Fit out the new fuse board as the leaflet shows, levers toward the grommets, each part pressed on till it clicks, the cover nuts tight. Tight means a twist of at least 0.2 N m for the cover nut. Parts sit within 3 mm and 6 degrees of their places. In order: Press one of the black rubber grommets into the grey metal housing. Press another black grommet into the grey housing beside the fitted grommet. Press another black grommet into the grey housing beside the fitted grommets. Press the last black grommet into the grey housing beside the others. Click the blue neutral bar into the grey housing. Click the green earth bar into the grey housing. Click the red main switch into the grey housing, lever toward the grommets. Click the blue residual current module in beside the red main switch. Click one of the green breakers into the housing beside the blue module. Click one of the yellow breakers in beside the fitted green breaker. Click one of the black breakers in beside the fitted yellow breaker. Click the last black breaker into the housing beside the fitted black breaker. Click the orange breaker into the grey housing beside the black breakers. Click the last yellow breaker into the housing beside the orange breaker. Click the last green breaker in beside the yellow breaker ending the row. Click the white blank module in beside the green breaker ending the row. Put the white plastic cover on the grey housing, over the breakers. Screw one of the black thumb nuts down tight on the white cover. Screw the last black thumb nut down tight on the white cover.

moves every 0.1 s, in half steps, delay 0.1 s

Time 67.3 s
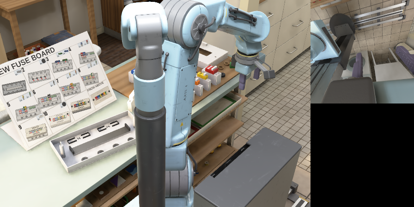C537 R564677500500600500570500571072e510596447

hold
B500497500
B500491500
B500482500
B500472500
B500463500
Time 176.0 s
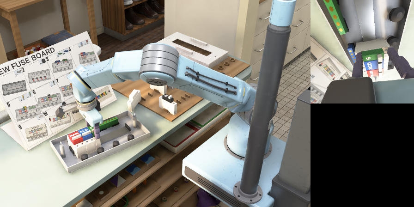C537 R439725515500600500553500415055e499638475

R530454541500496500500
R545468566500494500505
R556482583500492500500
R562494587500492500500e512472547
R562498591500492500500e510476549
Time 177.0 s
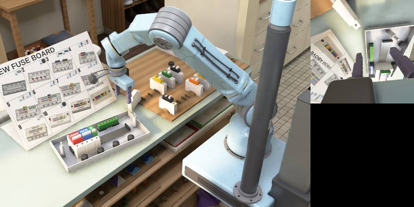C537 R465715552500600500563500422060e507623498

R562500589500494500500
R564500591500494500500
R562500589500492500500
R564500589502492500500
R562500589502492500500e509504562
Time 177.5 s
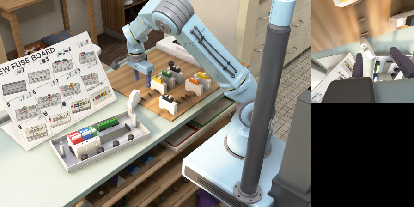C537 R481715577500600499569500427060e510620516

R554500579500492500500e507506556
R545500564500494500500
R528500539
R511500517
hold
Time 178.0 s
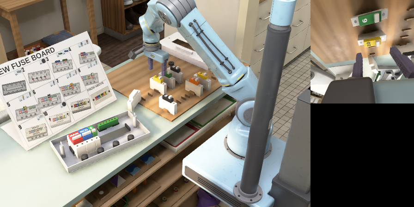C537 R494715595499600500573500431060e513621530

hold
hold
hold
R504518498
R506536498
R506540498500502498500
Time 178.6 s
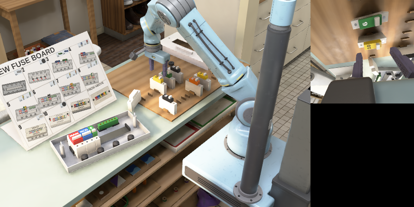C537 R495718595500600500573500431060e512621530

R504534496
R504530496
R504526498
R504516498
hold
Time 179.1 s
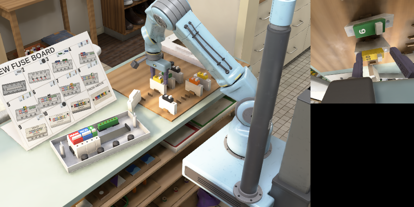C537 R496726595500600500572500431060e509625533

hold
R500500500500500500460
R500500500500500500460
R500500500500500500460
R500500500500500500460
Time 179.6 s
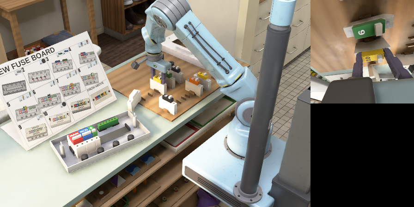C537 R496727595500600500572500431044e509625533

R500500500500500500490
R498500500500500500490
R498500500500500500490
R500500500
hold
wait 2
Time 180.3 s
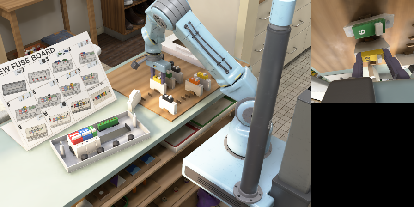C537 R496727595500600500572500431044e509625533

hold
R500472500
R498442500
R494418494
R487408481
R468424454500504500500
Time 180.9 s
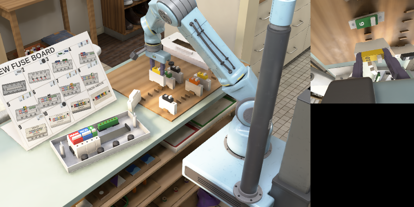C537 R495713594500600500572500431044e513620529

R449452428500508500500
R438474413500508500500
R438486409500508500500
R438494409498508500500e489504435
R436500409498508500500
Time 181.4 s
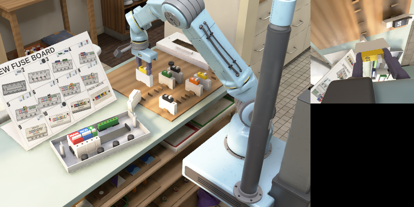C537 R481703573500600500567500426044e516614512

R436500409500508500500
R436498409500508500500
R438500409500508500500
R438502409498508500500
R438500409498508502500
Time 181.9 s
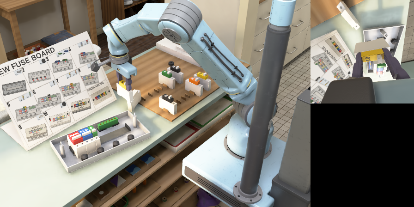C537 R464703548501600500561499421044e513617495

R436500409500508502500
R436500409500508500500
R438502411500508500500
R450506424500506500500
R461510440498504500500
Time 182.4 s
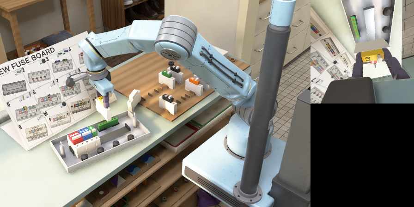C537 R448703524500600500554500416044e510623482

R477516469
R492520492e491514488
R502512500500500502500
hold
hold
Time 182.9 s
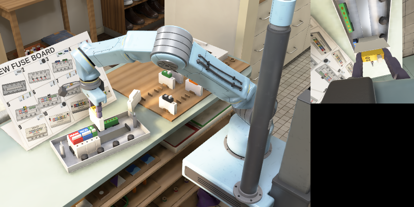C537 R444707518500600499553499415044e507628477

hold
R500500500
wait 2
R498526500500500498500
R498552498
R496562498
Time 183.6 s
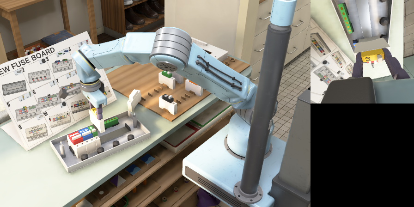C537 R444711518500600499553499415044e506629477

R498556498
R498550498
R500544500
R502532500
R502524500
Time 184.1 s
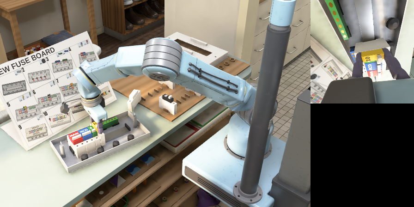C537 R443725517501600499553499415044e501635476

R500518500
R500516500
R502518500
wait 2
R500508500
R500500500
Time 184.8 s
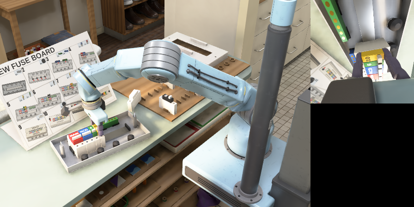C537 R443727517500600499553499415044e499637476

R500498500
hold
hold
R500498500500500500514
R500498500500500500511
hold
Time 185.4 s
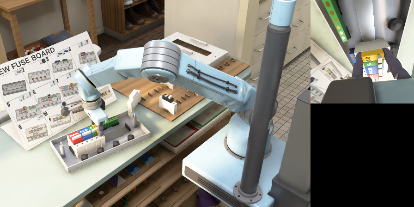C537 R443726517500600500553500415049e500637475

hold
R498500500
R498500502
R498486504
R500462502
R516450511500498500500
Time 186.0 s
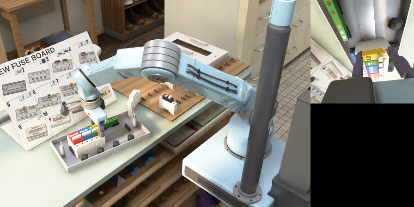C537 R442725518500600500553500415055e500636476

R541454530500494500500
R564468547500492500505
R581482558500492500500
R589492564500490500500
R587496564500488500500
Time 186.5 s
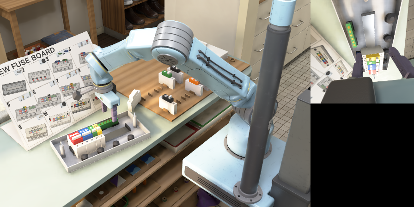C537 R455715527500600500558500418060e508624481

R587498564500490498500
R589500564500490498500e528470539
R591500566500488500500
R589500564500488500500
R589500566502490500500
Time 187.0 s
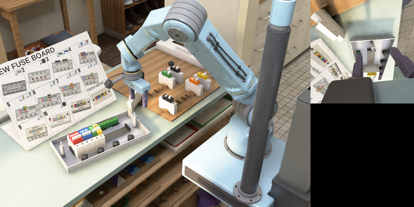C537 R479715544500600499566499425060e517614493

R587500564502490498500
R579500558500490498500
R564500545500492500500
R541500528
R516498511
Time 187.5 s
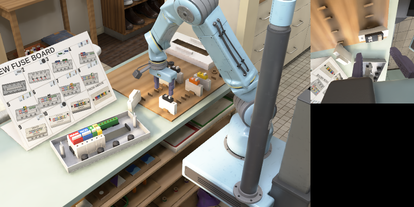C537 R501715560500600499573500432060e526608507

R502500502
hold
hold
hold
R504520500
R506538498500502498500
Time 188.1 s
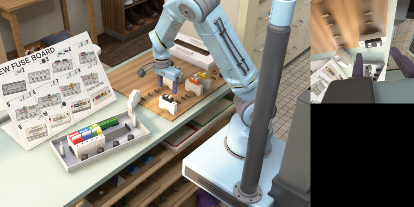C537 R503715561500600500573500432060e526608508

R506542498500504498500
R506536496
R506532498
R504528498
R502516498
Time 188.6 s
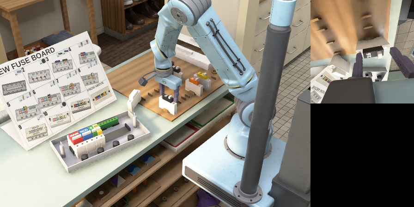C537 R505725561500600500572500431060e520612512

hold
hold
R500500500500500500460
R500500500500500500460
R500500500500500500460
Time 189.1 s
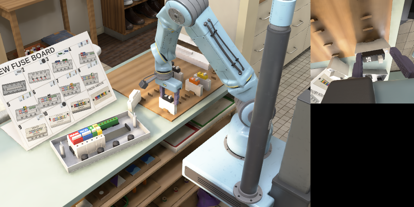C537 R505727561500600500572500431057e519613513

R500500500500500500460
R500500500500500500490
R500500500500500500490
R500500500500500500490
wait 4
R500472500
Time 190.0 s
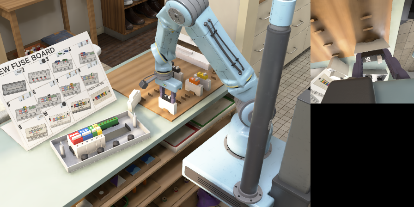C537 R505727561500600500572500431044e519613513

R498440500
R492416494
R479408487500502500500e552468452
R451426468500506500500
R424452448500510500500
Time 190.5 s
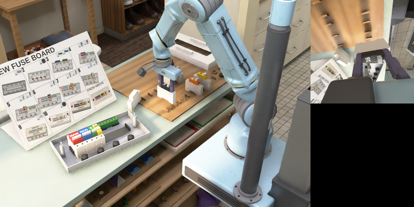C537 R503711559500600500572500431044e529606505

R411476438500512500500
R409488434500510500500
R409496434500510500500
R405500433500510500500
R407502436500510500500
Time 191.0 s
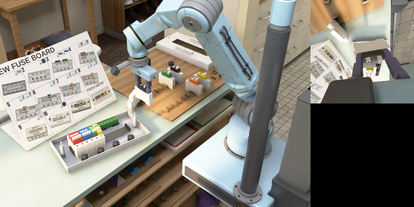C537 R481704543501600500565500424044e525610491

R407502434498512500500
R407502434498512502500
R413502438500510502500e458544460
R424506446500508500500
R440510457500506500500
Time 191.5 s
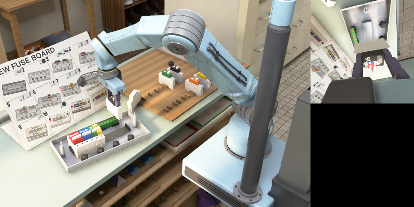C537 R456704526501600500556499417044e513620480

R465516478
R490520494
R500514502
hold
hold
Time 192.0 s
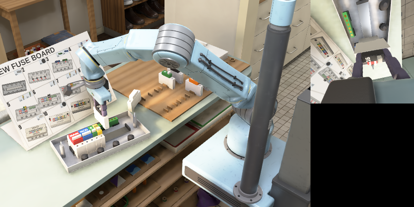C537 R447708520501600500554500416044e508626477

hold
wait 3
R500526498500502500500
R500552498
R498562498
R498556498
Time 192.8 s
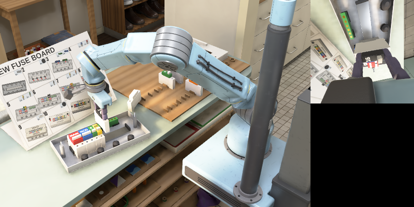C537 R447713520501600500553500415044e506629476

R498550498
R498542498
R500532500
R502520500
R502518500
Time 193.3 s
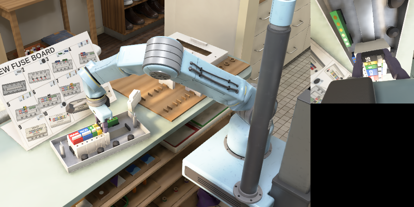C537 R447726520501600500553500415044e501635476

R500518500
hold
hold
hold
R502508500
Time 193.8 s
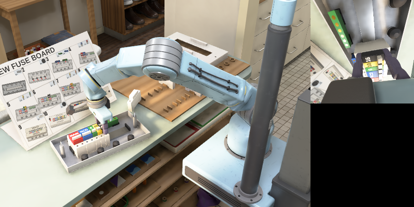C537 R447727520501600500553500415044e500635476

R500498500
hold
R500496500
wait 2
R500498500500502500514
R500498500500502500511
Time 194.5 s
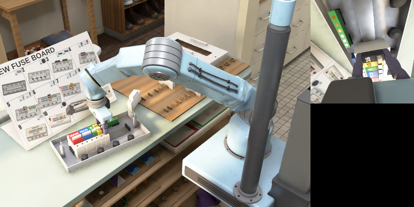C537 R447727520500600500553500415044e501635476

hold
hold
hold
R500500502
R498488502
R500464502
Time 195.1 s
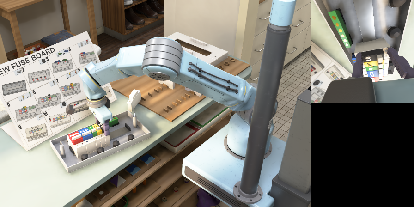C537 R447726520501600500552500415055e501635476

R509452512500498500500
R524452537500496500500
R541464562500496500505
R554480579500494500500
R558492583500494500500
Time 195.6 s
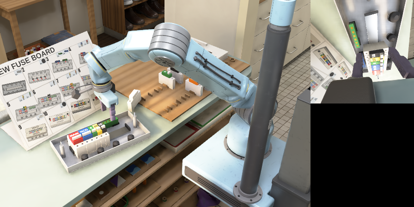C537 R453716529500600500555500416060e506627481

R558498585500494500500e508480548
R562500587500494500500e506484552
R560500585500494500500
R560500587500494500500
R560500587500494500500
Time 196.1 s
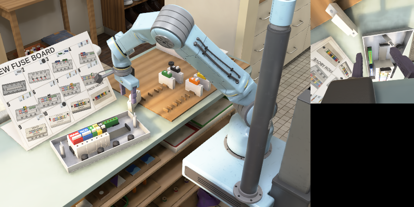C537 R470715553500600500560500420060e508621495

R560500587500494500500
R560500585500494498500
R562500587500494498500
R560500585500494500500
R560500585500494500500
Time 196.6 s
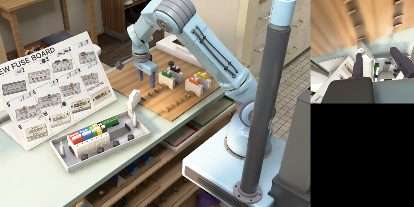C537 R486716576500600499565499424060e511619513

R562500587500492500500
R560502585500492500500
R560500585502494500500e511512563
R560500585502494500500e511514563
R558500585500494500500
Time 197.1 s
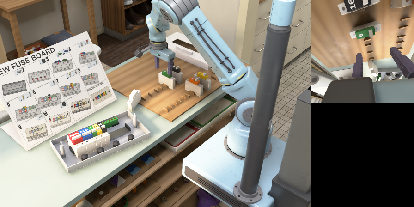C537 R502716600500600500570500428060e514620531

R553502575500496500500
R543500558500496500500
R526500535
R511500517
hold
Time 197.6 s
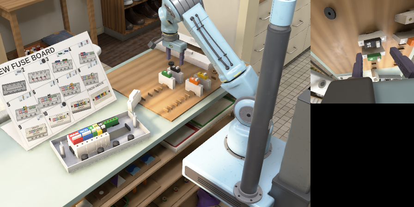C537 R513716615500600499572499431060e518623546

hold
hold
hold
R504518500
R508534498
R508538498502500500500
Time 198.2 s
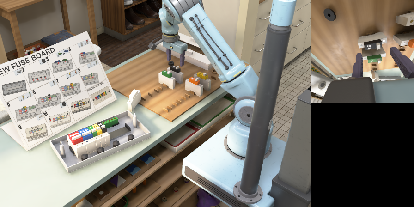C537 R514718615500600500572500431060e518624547

R504534496
R504530496
R504526498
R502514498
hold
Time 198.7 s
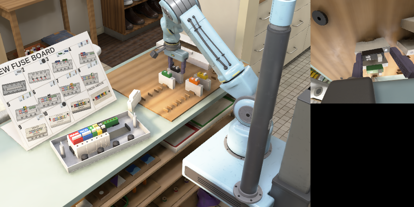C537 R515726615500600500572500431060e517627549

R500500500
R500500500500500500460
R500500500500500500460
R500500500500500500460
R500500500500500500460
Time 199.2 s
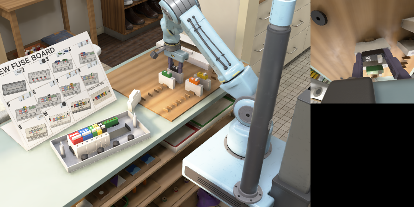C537 R515726615500600501572500431044e517627550

R500500500500500500490
R500500500500500500490
R500500500500500500490
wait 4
R500474500
R500444500
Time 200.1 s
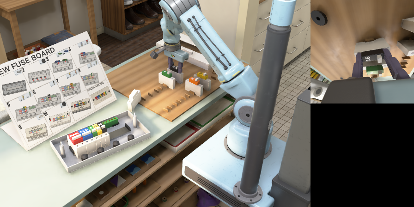C537 R515726615500600500572500431044e517627550

R498418498
R490408490
R474422463498502500500
R455444436500504500500
R444474421500506500500e490480425
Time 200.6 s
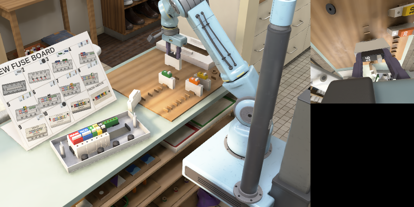C537 R511706609500600500571500430044e522618540

R438490413500508500500e483488427
R438498413500508500500
R438500411500506500500
R438500411498506500500
R438500411498508500500
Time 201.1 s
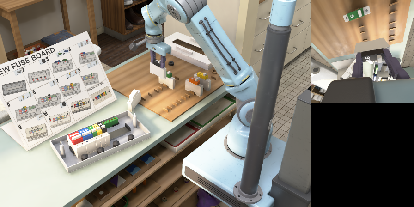C537 R495703586500600501567501426044e519614520

R440500411500508500500
R438498411500506500500
R438498413500506500500
R438500411500506500500
R438500411498506500500
